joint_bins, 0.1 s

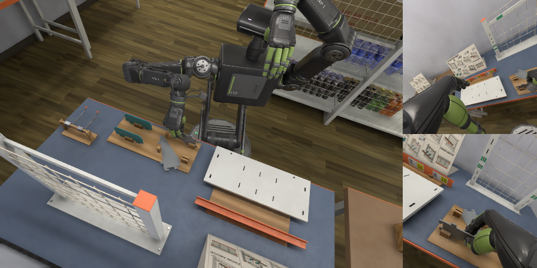R joints 47 81 -22 142 73 -90 76, 361 -285 872, 5 20 -98, 95 -30 -1, 0, tips 16 39 124, 24 52 126, 6 52 125, -10 41 57, -22 42 51. L joints 152 4 -73 68 108 -115 71, 293 -39 1233, 0 0 -100, -100 0 0, 96, tips 15 12 123, 21 -106 124, 4 -106 125, -13 -107 122, -28 -104 102. Torso joints 222. Base. Camera 861 -255 1632, -56 6 -83, -5 99 11

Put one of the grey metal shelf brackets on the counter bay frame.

128 128 128 128 128 128 128 0 128 128 128 128 128 128 128 128 128 128 128 128 128 128 128 128 128 128 128 128 128 128 255 128 128 128 128 128 128 128 128 128 128 128 128 128 128 128 128 128 128 128
